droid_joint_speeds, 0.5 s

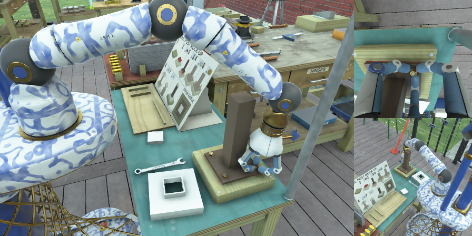R joints 11 69 -22 62 28 59 86, 598 -203 810, -7 8 -99, -53 -85 -3, 18, tips 0 -15 132, 14 8 133, -14 14 133. Torso joints 580. Base. Camera 224 -611 1349, 25 78 -57, 95 -31 -2

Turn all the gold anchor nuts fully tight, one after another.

[0.16, -0.06, 0.09, 0.11, 0.09, 0.05, -0.14, 0.89, 0.000, -0.003, 0.000, 0.001, -0.003, -0.001, -0.003, 0.001, 0.000, 0.000, 0.000, 0.000, 0.002]
